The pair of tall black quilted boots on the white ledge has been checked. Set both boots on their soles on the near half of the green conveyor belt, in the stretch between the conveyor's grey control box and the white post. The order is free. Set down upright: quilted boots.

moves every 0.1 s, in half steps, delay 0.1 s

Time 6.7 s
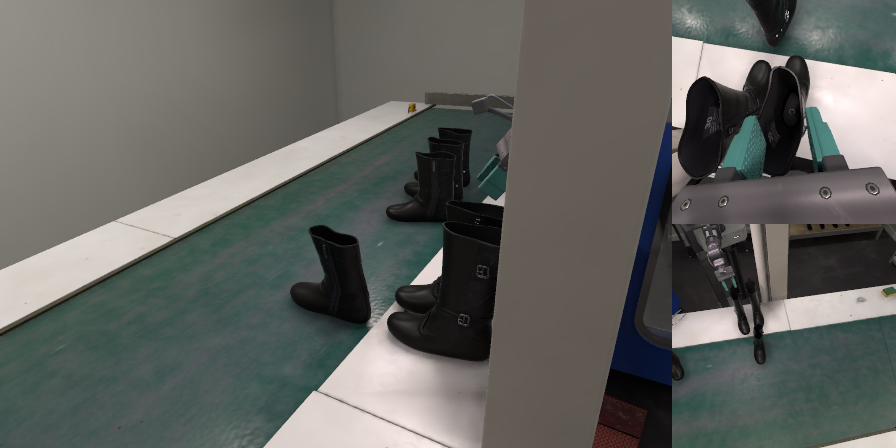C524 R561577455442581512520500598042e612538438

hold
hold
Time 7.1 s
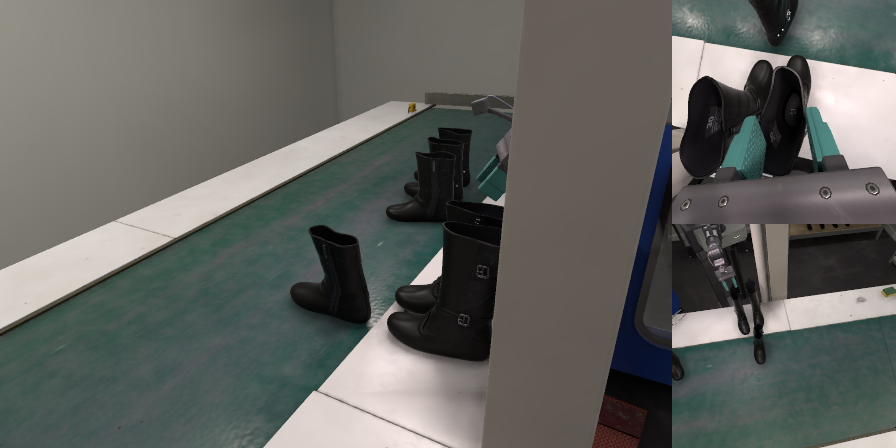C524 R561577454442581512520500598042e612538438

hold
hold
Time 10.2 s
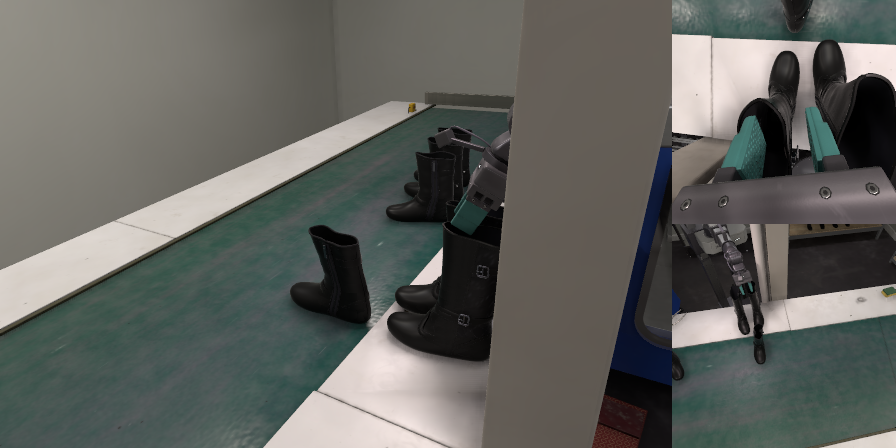C524 R547586438454588511531504595042e594543426

R500512500
R500510500
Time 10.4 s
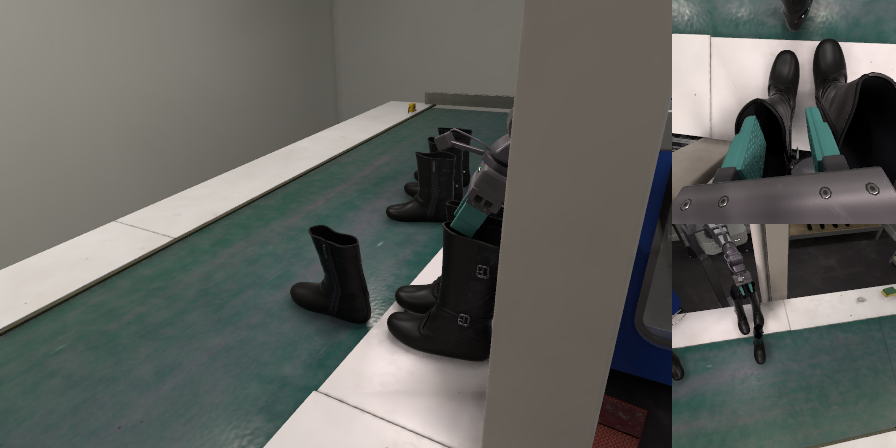C524 R547587438454588511531504595042e594544426

R500510500
R500510500
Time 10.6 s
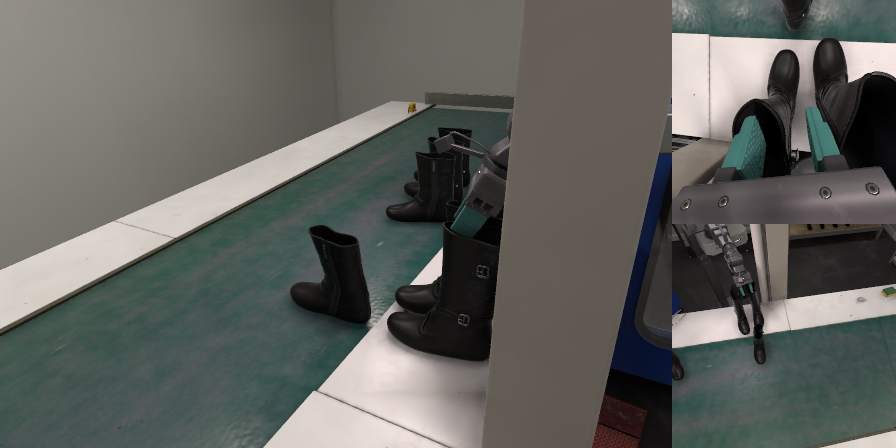C524 R547588438454588511531504595042e594546426

R500510500
R500510500
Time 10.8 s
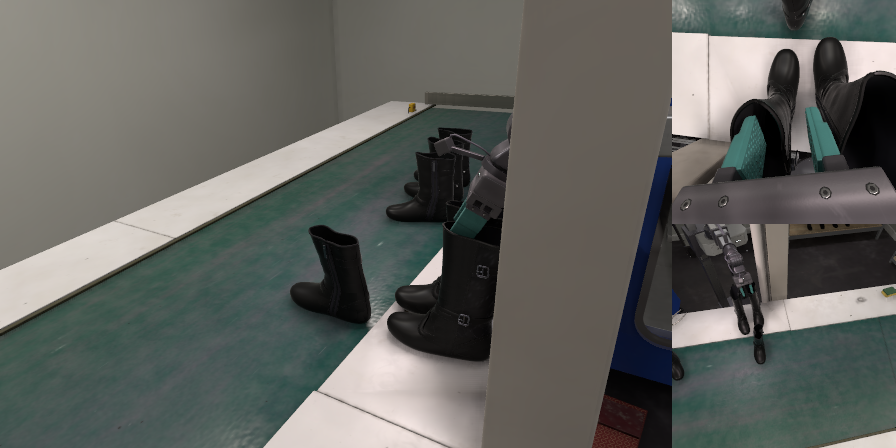C524 R547589438454588511531504595042e594547426

R500510500
R500510500
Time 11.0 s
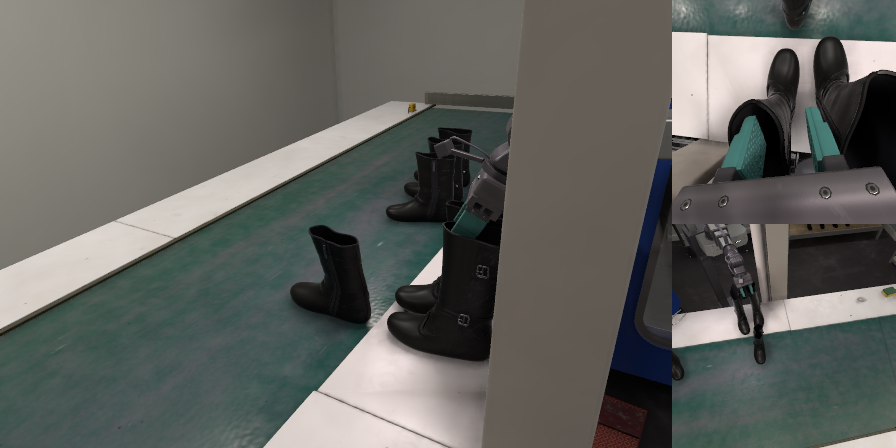C524 R547590438454588511531504595042e594548426

R500508500
R500506500
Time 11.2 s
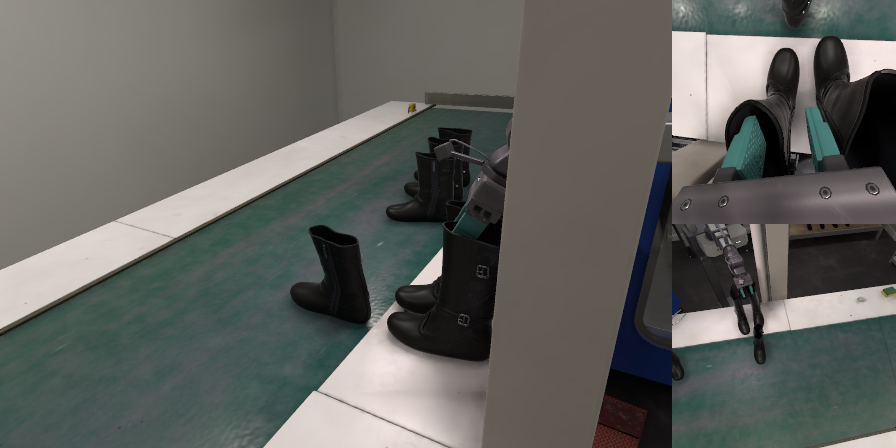C524 R547591438454588511531504595042e594548426

R500506500
R500506500
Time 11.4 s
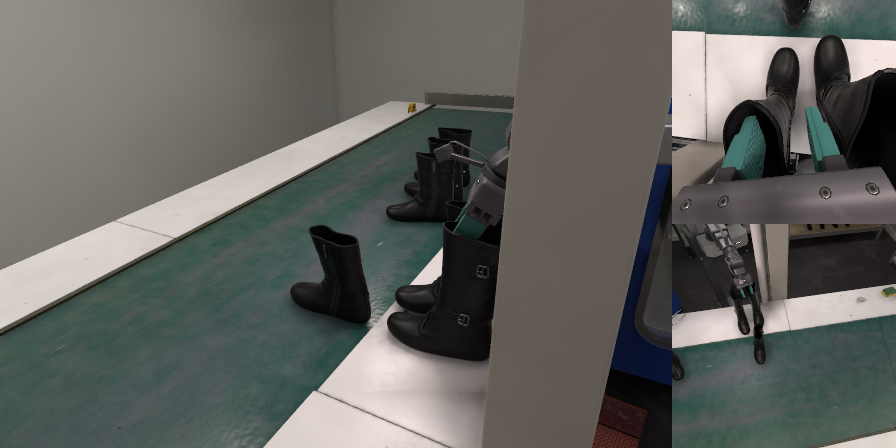C524 R547592438454588511531504595042e594549426

hold
R500504500
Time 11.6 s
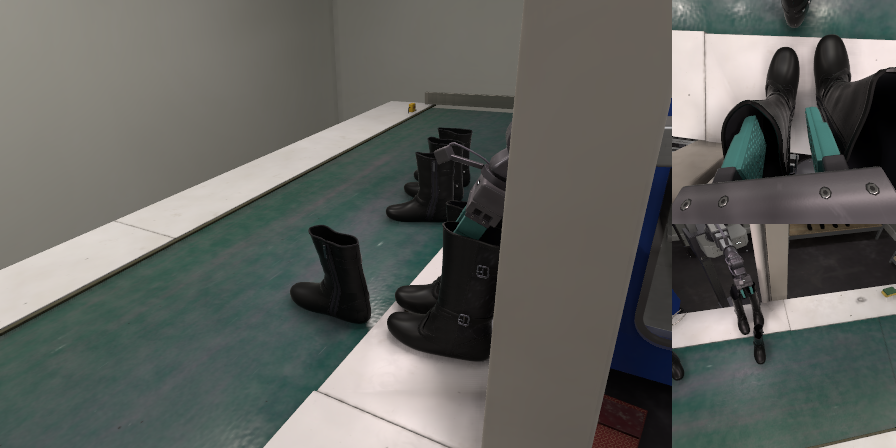C524 R547593438454588511531504595042e594550426

hold
hold
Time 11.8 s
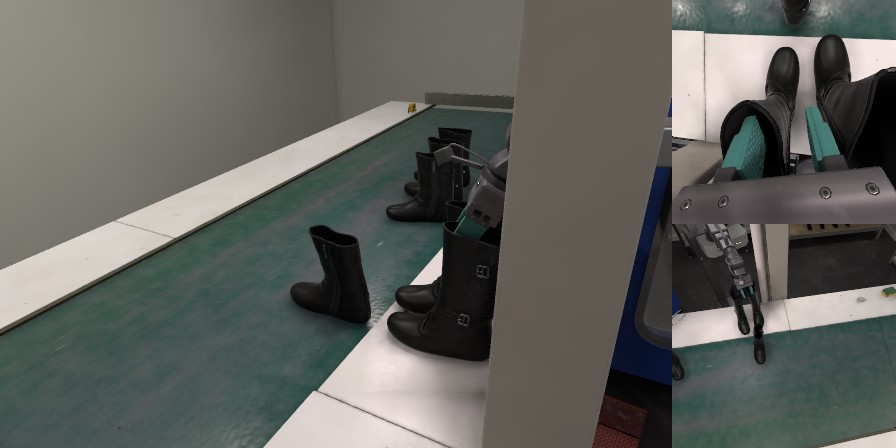C524 R547593438454588511531504595042e594550426

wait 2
R500500500500500500460
R500500500500500500460
R500500500500500500460
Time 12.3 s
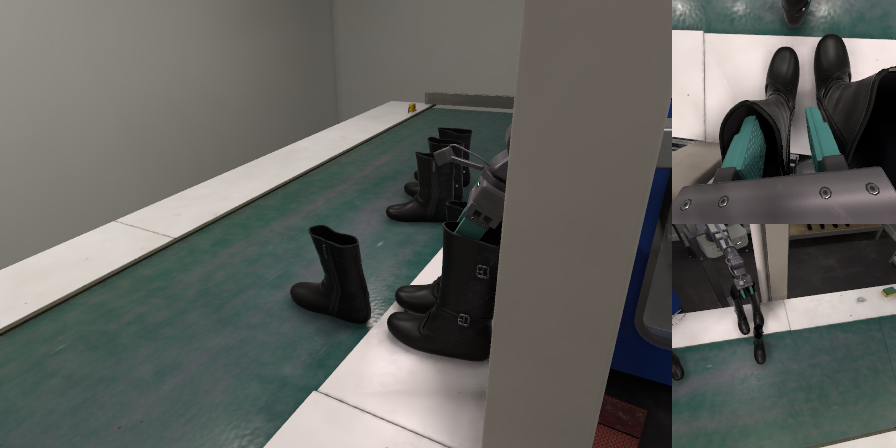C524 R547593438454588511531504595042e594550426

hold
R500500500500500500463
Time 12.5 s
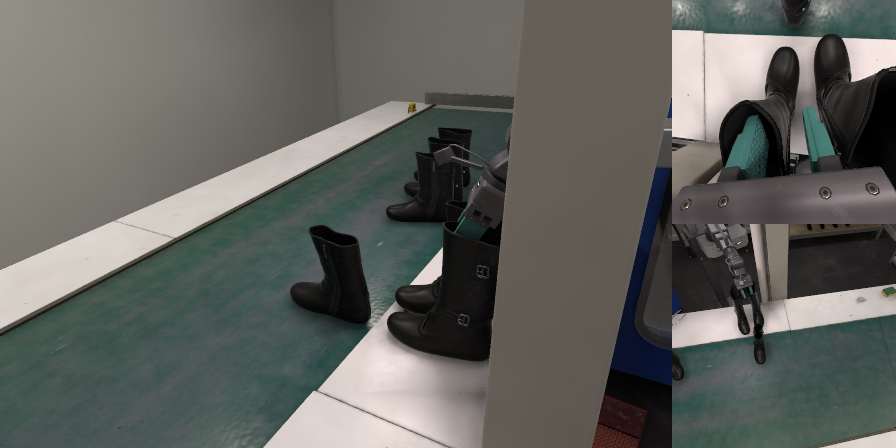C524 R547593438454588511531504595028e594550426

hold
hold
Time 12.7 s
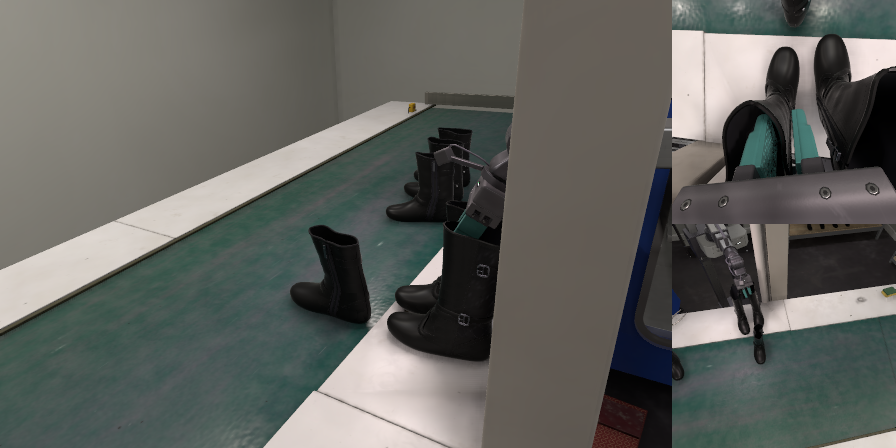C524 R547593438454588511531504595012e594550426

hold
hold
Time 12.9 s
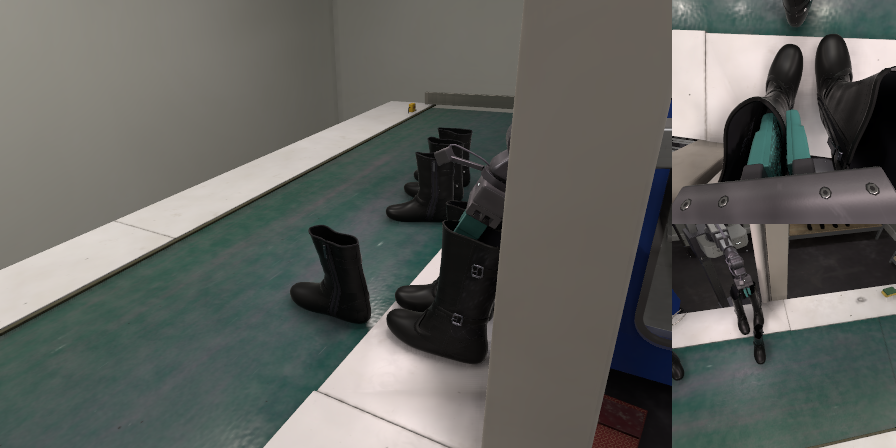C524 R547593438454588511531504595009e594550426

hold
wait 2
R501498501
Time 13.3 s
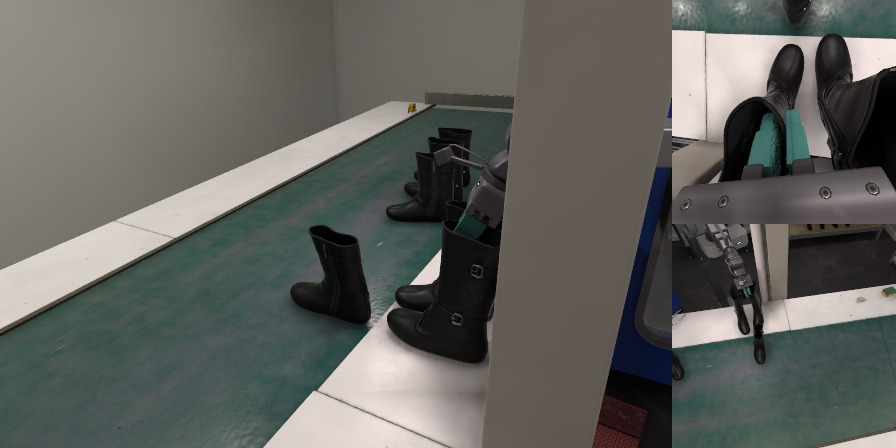C524 R547593438454588511531505595009e594550426

R501486501e499486499
R501470501e499470499
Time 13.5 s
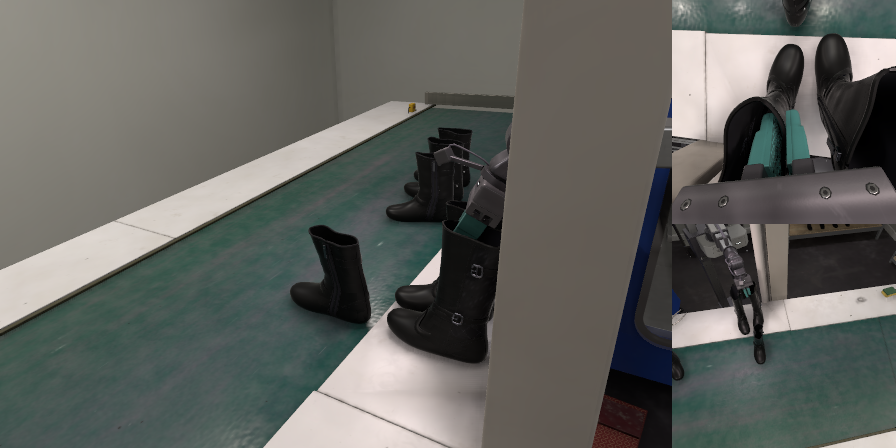C524 R547592438454588511531504595009e594549426

R500458500e499458499
R500458500e503462500
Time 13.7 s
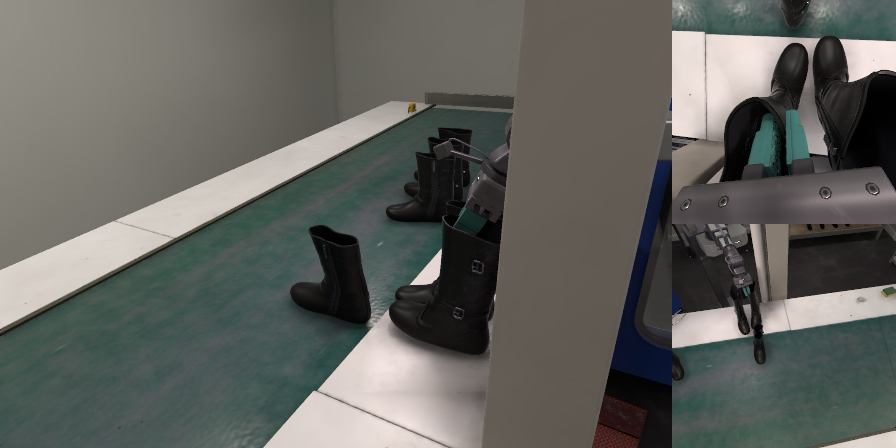C524 R547589438455588512531503595008e593547426

R500472500e501476501
Re503492500
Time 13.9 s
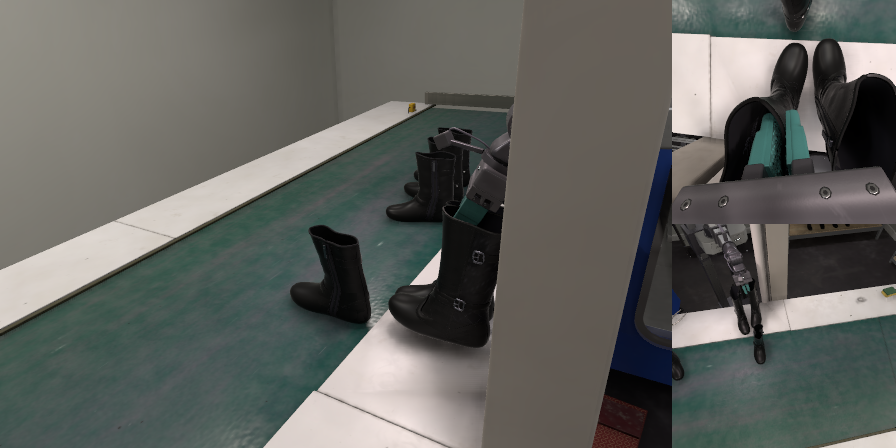C524 R547585438455588511531503595008e593543426

hold
hold
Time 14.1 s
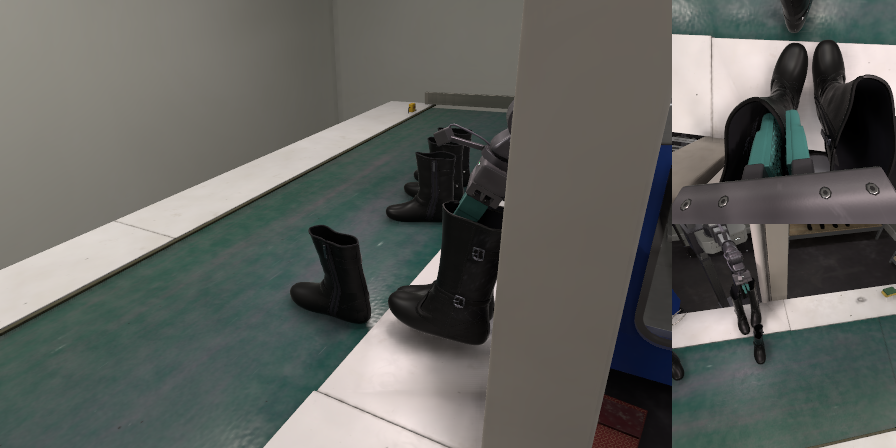C524 R547585438455588512531503595008e593542426

hold
R497498497
R478498488500494503500
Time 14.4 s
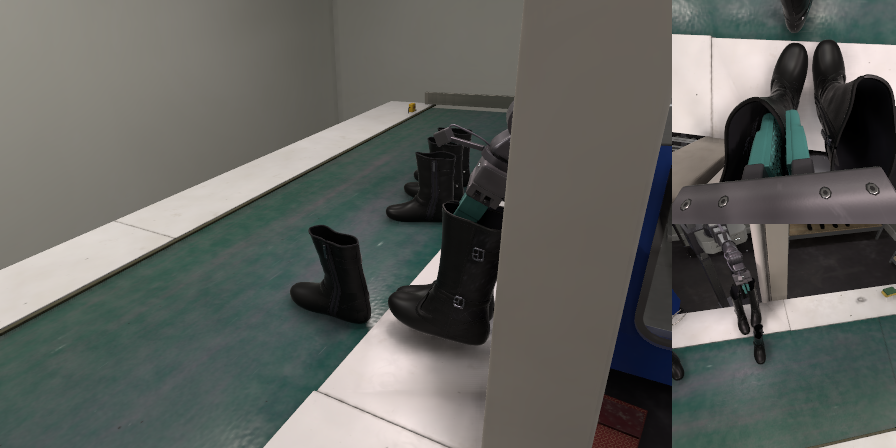C524 R547585438455588512531503595008e593542426

R453498478500486503500
R421500470499480501500
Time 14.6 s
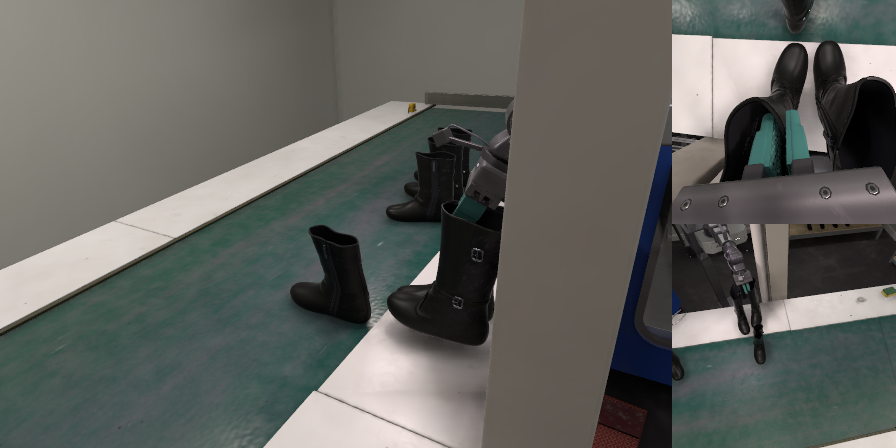C524 R546585438454588511530503595008e592542426

R400500465499476501500
R391500470499476501500
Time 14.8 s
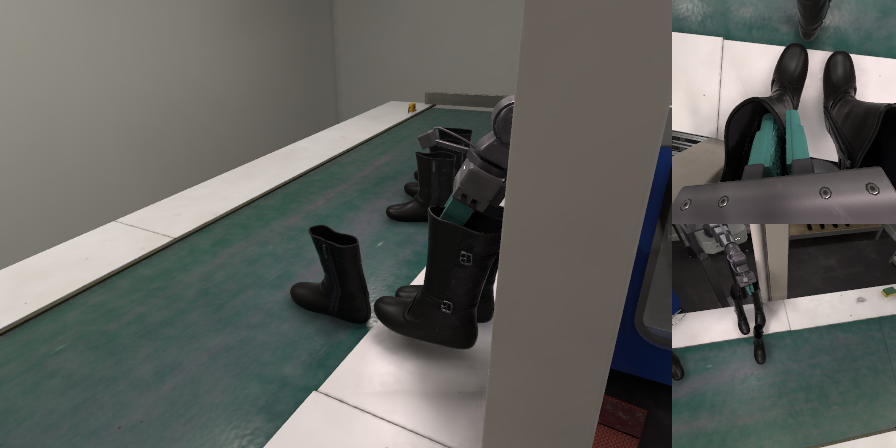C524 R538585435454588508523504597008e585542425

R386498477500476503500
R386498488500478503500
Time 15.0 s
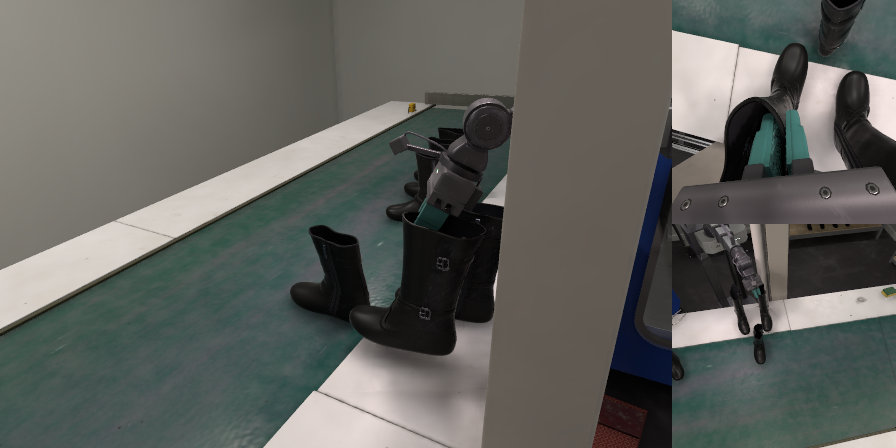C524 R527585431454589503514504599008e574542425

R384498495499482501500
R385498500499484501500
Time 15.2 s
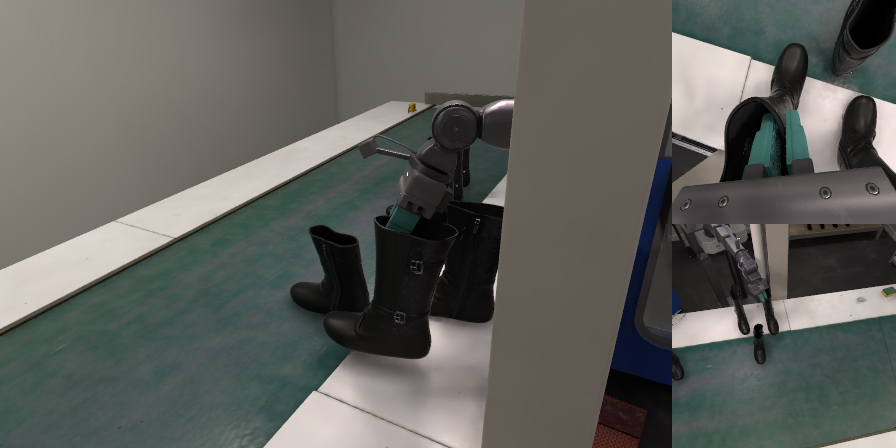C524 R515585430454589500506504600008e562542425

R385498502499486501500
R385498502499488501500
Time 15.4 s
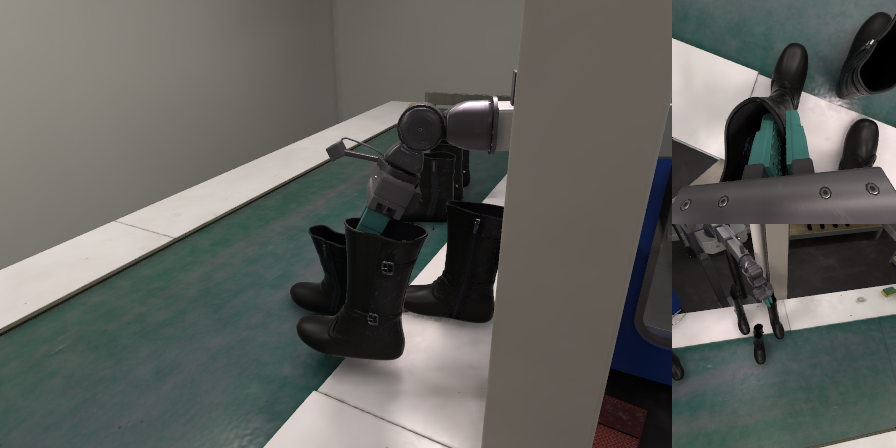C524 R500585430454589496499504600008e544542428

R384498498499490501500
R384498493500492503500
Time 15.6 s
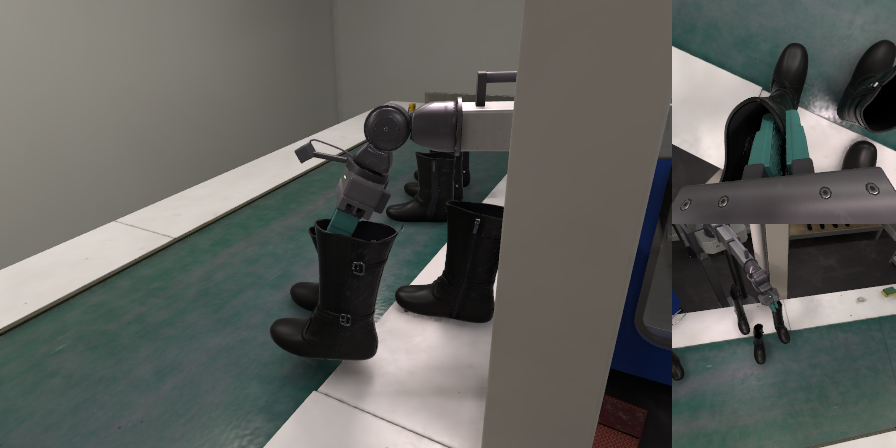C524 R491585430455589494496505600008e538542429

R387498487500494503500
R402498485499496501500
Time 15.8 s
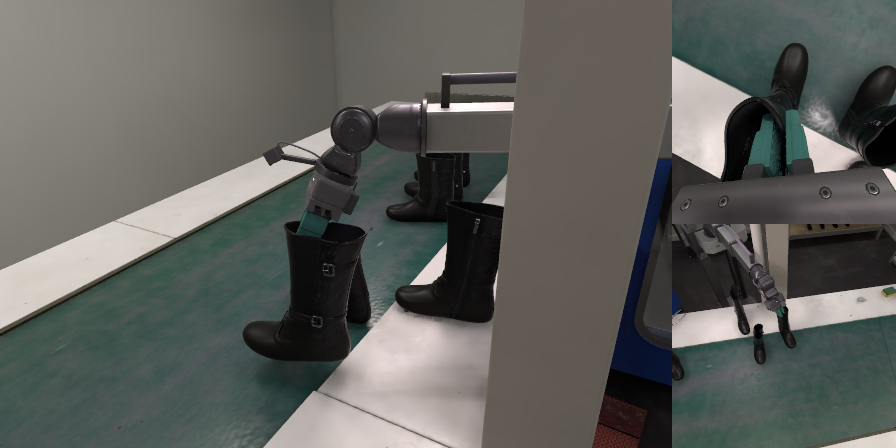C524 R476585429454589493493504600008e520542428

R419498483
R441498486500498500500
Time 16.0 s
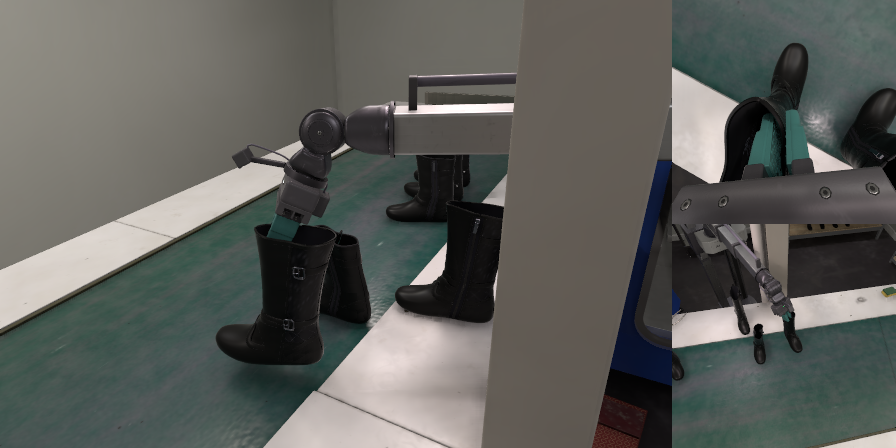C524 R468585428455589492491505600008e515542428

R461498490
R482498495
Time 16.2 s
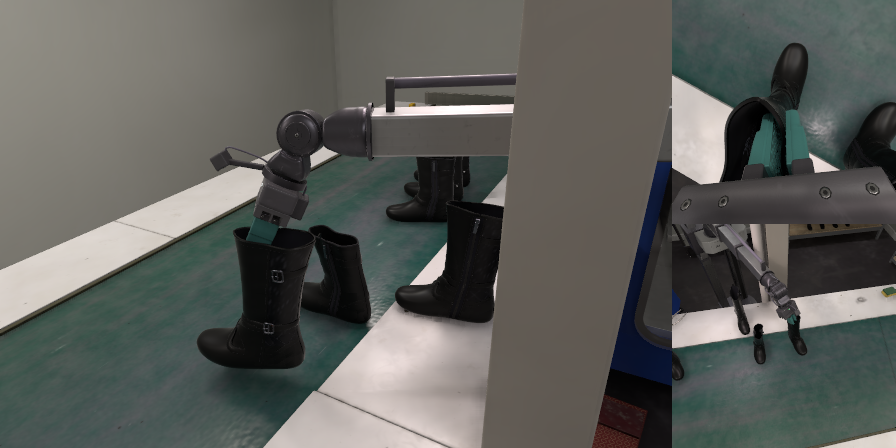C524 R460585426455589492491504599008e506542427

hold
R503498500499500501500
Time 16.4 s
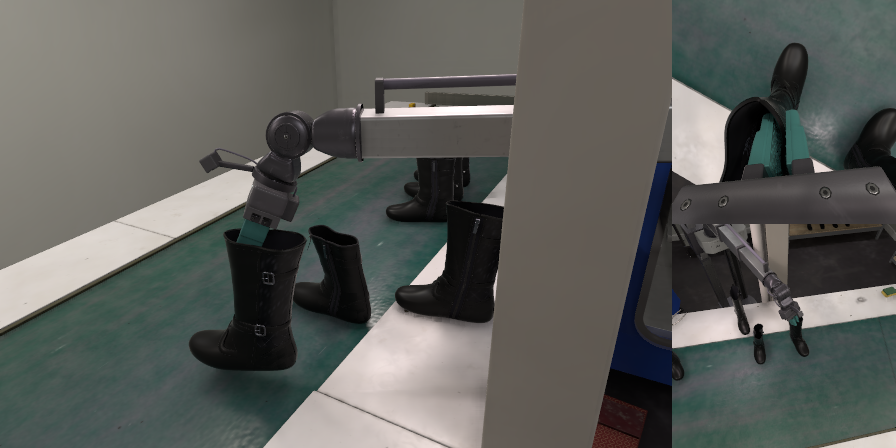C524 R458585426455589492490504599008e505542426

hold
hold
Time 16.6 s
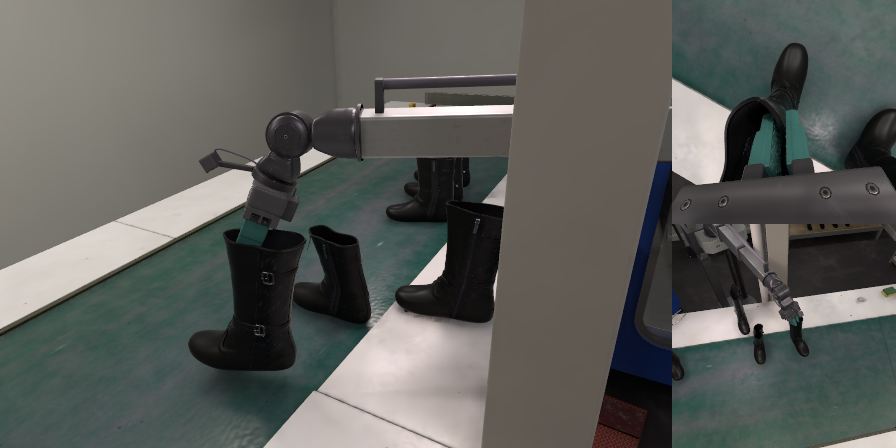C524 R459585425455589492490505599008e505542426

R500502500e501506501
R500516500e501520501
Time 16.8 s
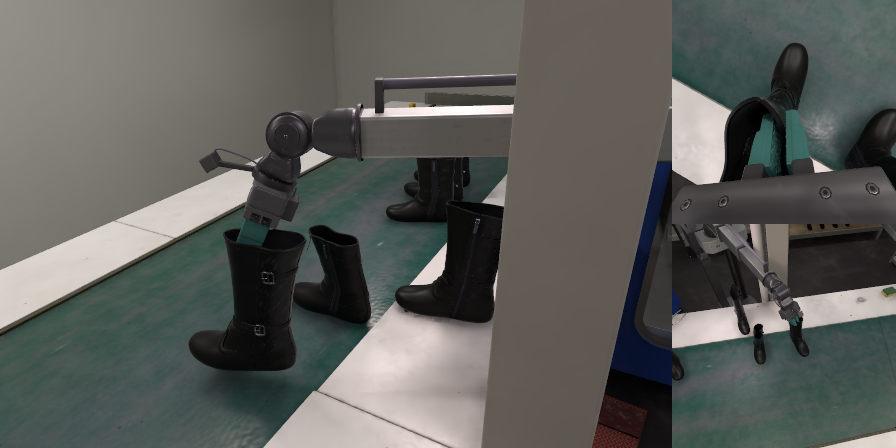C524 R459585426455589491490505599008e505542426

R500532500e500534500
R500544500e500544500
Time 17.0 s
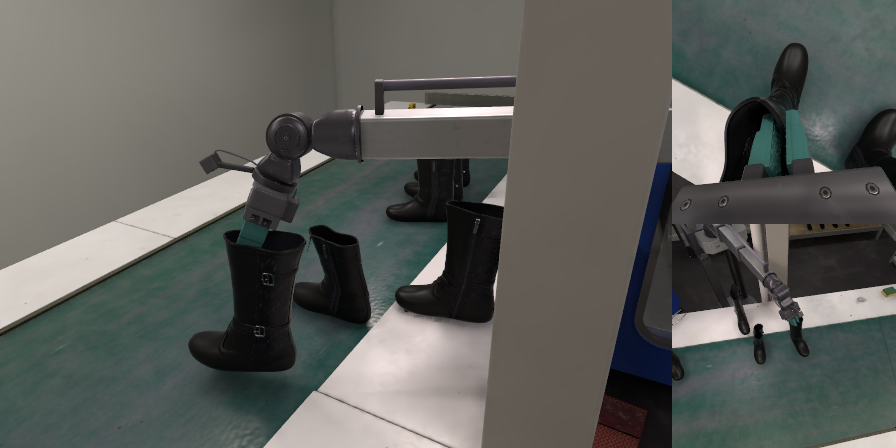C524 R458587426455589491490505599008e505545426

R501542499e503546500
R503530500e503534500
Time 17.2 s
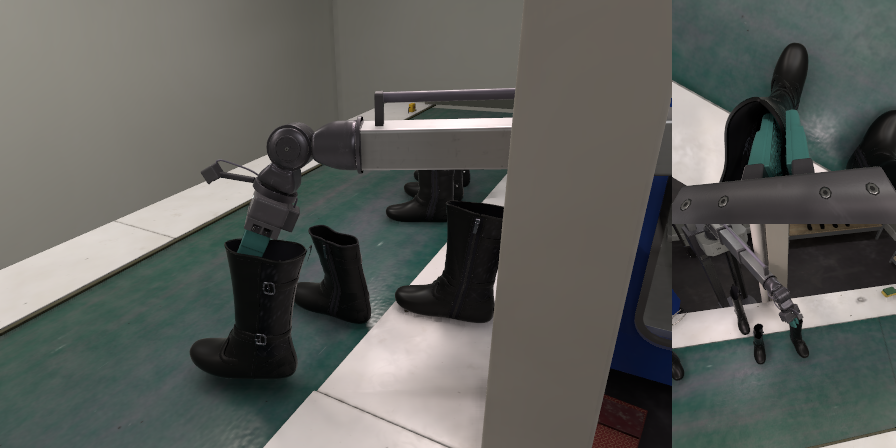C524 R458592426455589491490505599008e505550426

Re501516501
hold
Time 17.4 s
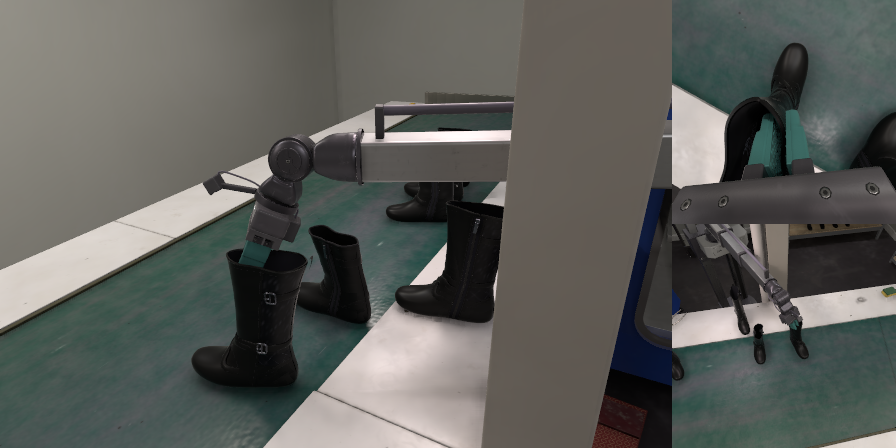C524 R458595425455589491490505599008e505552426

hold
hold
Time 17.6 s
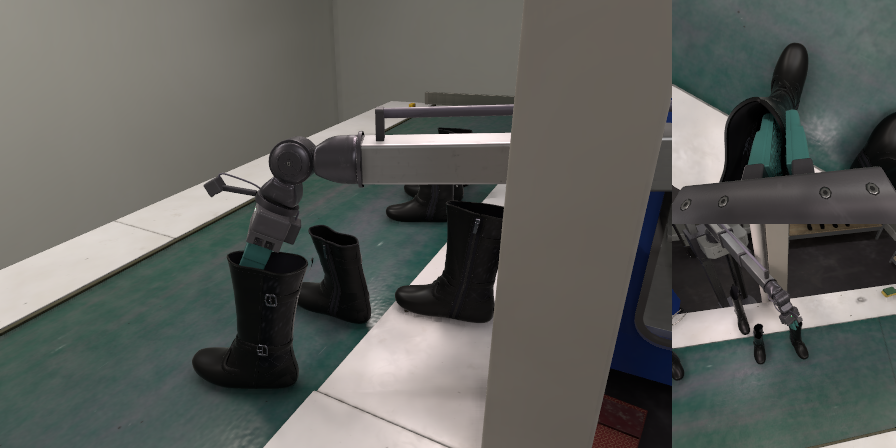C524 R459595426455589491490505599008e505552426

R500500500499500499500
R497504500500500497534
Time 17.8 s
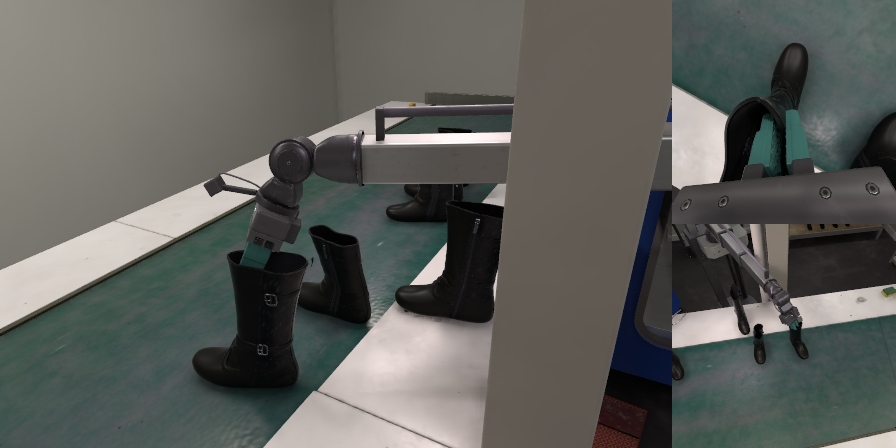C524 R459595426455589491490505599008e505552426

R497504500500500497500
R499500499
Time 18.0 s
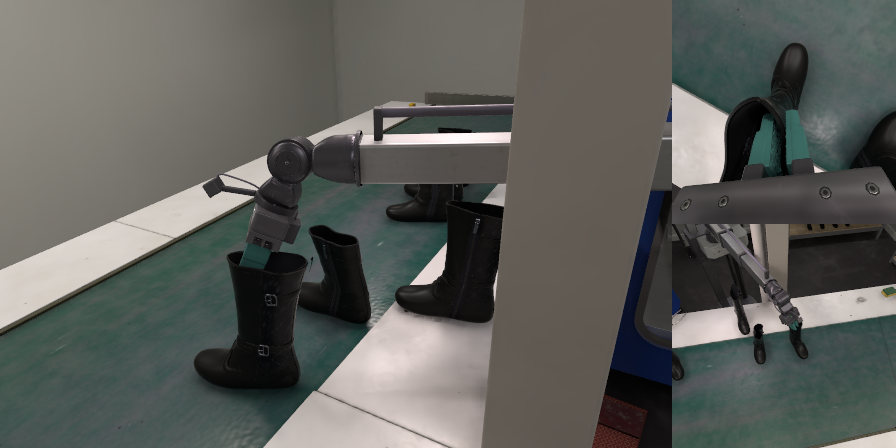C524 R458596426457590491491505599008e504552427

hold
hold
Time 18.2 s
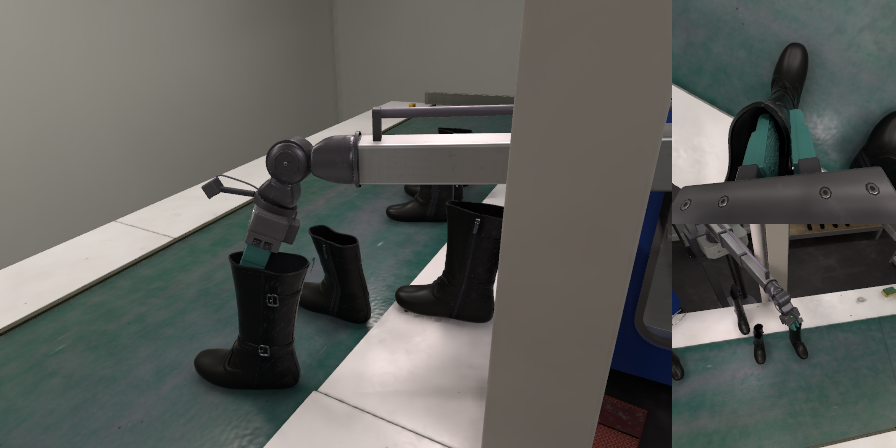C524 R458596425457590491491505599024e504552426

hold
hold
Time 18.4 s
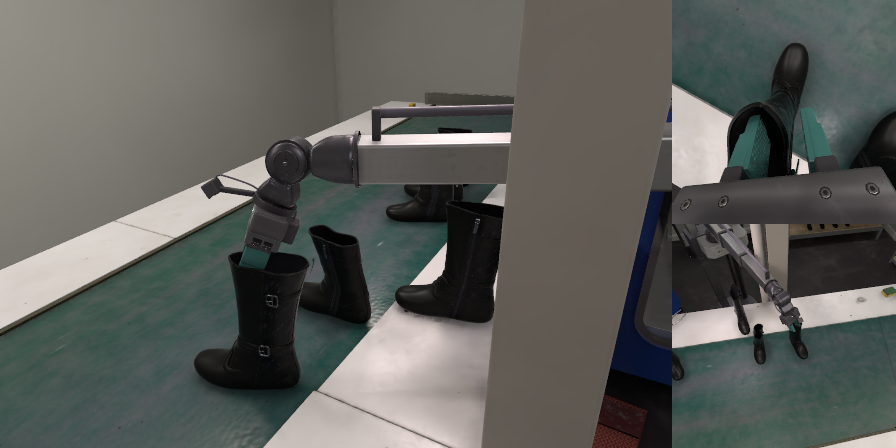C524 R458595425457590491491505599038e504552426

hold
hold
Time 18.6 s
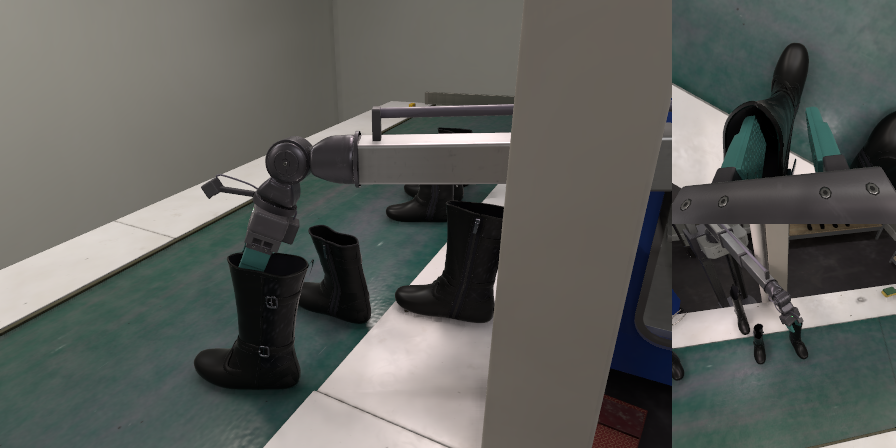C524 R458596425457590491491505599042e504552426

hold
R500496500
R500484500e500484500
R500466500e500468500
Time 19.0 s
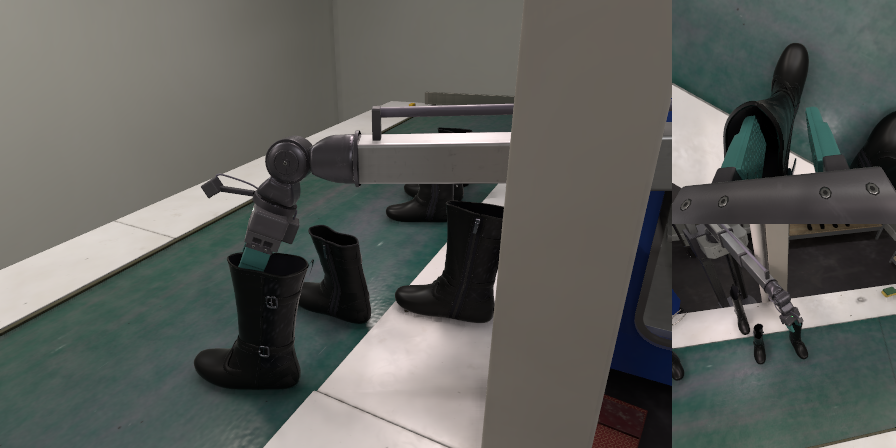C524 R458595425457590491491505599042e504552426

R500450500e503456500
R500442500e506452500
